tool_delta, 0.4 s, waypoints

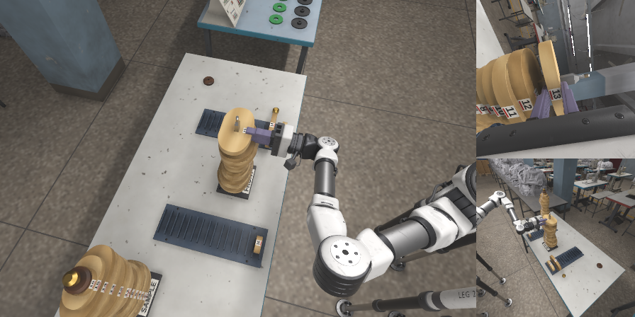R 41 707 473, -97 0 26, 0 -100 0, 21. Base. Camera 1057, 1 88 48, 100 -1 0

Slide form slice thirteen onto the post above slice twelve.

R500498500500500500515
